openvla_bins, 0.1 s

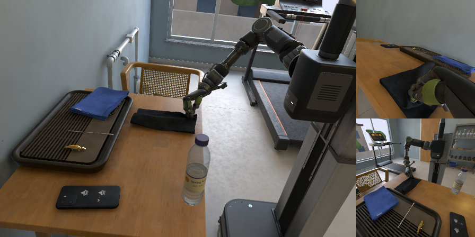R 57 -17 1167, -11 99 -2, -91 -11 -40, 0, tips 14 46 112, 25 50 109, 6 55 115, -12 48 55, -26 45 51. Camera 621, 9 -85 -52

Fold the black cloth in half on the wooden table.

128 128 128 128 128 128 0 128 128 128 128 128 128 128 128 128 128 128 128 128 128 128
